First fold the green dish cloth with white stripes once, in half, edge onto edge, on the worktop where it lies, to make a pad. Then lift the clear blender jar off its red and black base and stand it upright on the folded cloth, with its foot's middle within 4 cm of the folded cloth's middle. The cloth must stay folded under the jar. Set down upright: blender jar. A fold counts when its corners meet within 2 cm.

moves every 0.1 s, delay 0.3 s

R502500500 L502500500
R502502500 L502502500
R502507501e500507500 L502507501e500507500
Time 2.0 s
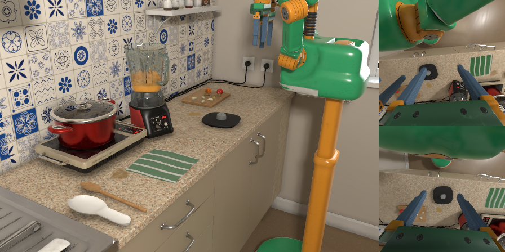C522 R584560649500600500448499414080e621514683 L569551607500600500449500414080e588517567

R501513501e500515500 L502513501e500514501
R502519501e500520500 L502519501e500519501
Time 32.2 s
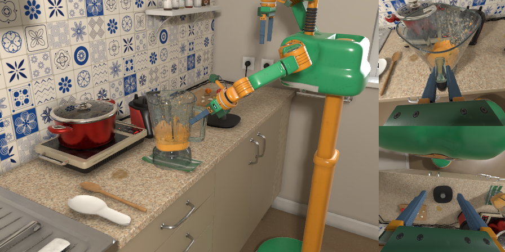C522 R584555649500600500448499414080e621510684 L504609549433563540551499586028e589552542

L501500501
hold
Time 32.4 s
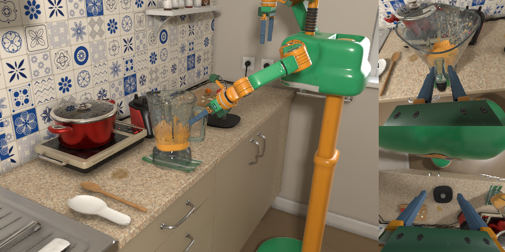C522 R585555650500600500448499414080e621510683 L504609549433563540551499586030e588552542

hold
L504498500
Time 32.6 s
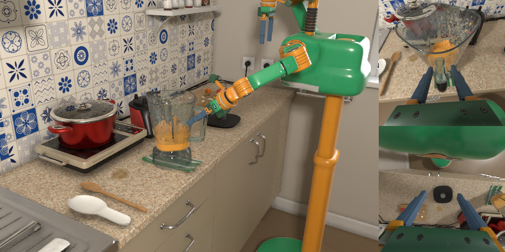C522 R584555649500600500448500414080e621510683 L504609549433563540551499586046e588553542

L510491496
L518484491
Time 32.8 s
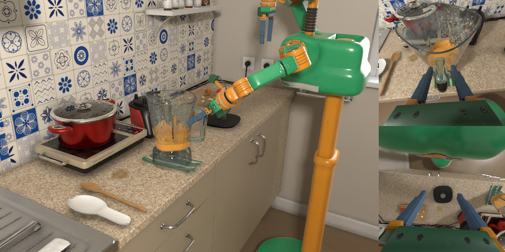C522 R584555649500600500448500414080e621510683 L504609549433563540551499586046e588553542

L524478487
L527474486
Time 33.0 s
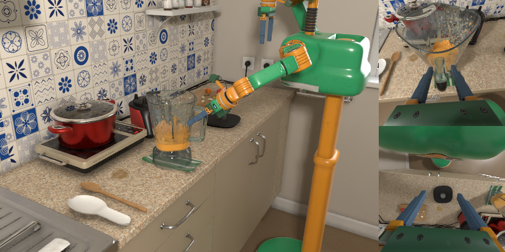C522 R584555649500600500448500414080e621510683 L505609549433563540551499586046e588552542

L529471485
L528470485
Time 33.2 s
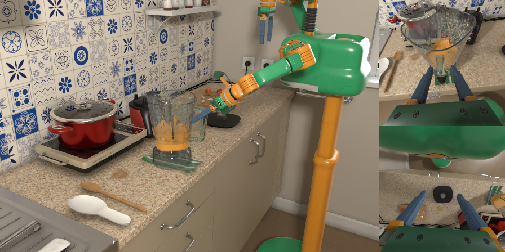C522 R584555649500600500448500414080e621510683 L509605546433563540551500586046e592550541

L523475488501500499500
L516483492
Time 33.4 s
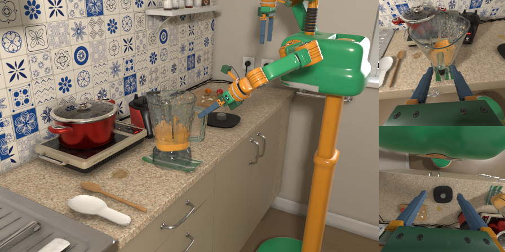C522 R585555649500600500448500414080e621510683 L515599543433563540551500586046e597548542

L508491496
hold
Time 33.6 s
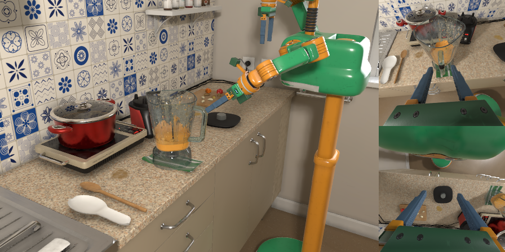C522 R585555649500600500448500414080e621510683 L520592540433563540551500586046e602545542

hold
hold
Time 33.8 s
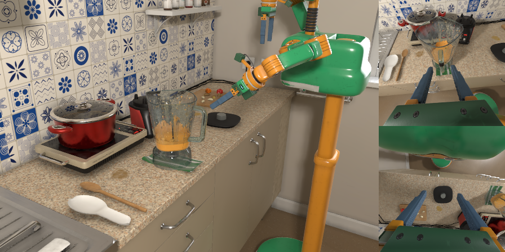C522 R585555649500600500448500414080e621510683 L523589538434563540551499586046e603543543

hold
hold
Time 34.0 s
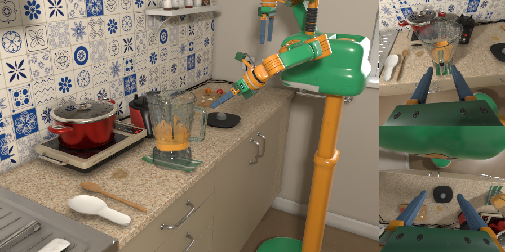C522 R585555649500600500448500414080e621510683 L523589538434563540551499586046e604543543

L501499502
hold
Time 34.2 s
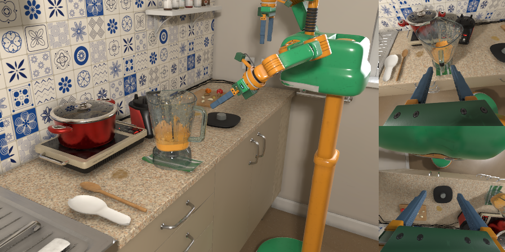C522 R584555649500600500448500414080e621510683 L523589538434563540551499586046e603543543

hold
hold
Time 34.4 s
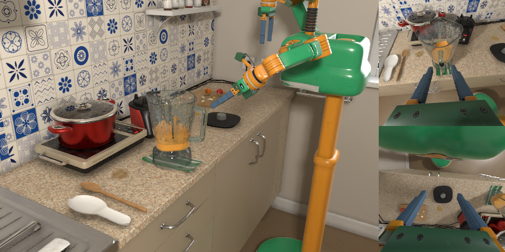C522 R585555649500600500448499414080e621510683 L523589538434563540551499586046e603543543

hold
hold
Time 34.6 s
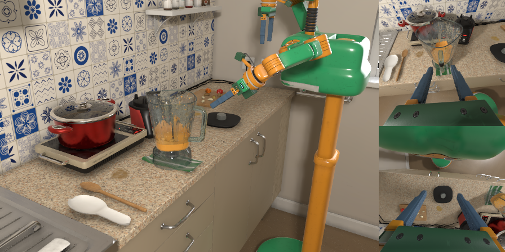C522 R585555649500600500448499414080e621510683 L523589538434563540551499586046e604543543

hold
hold
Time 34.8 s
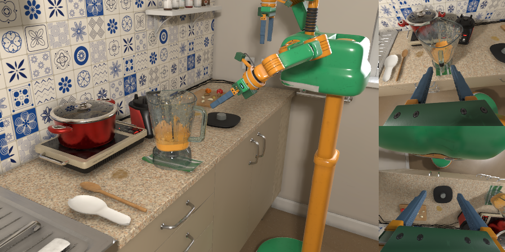C522 R585555649500600500448500414080e621510683 L523589538434563540551499586046e604543543

hold
hold
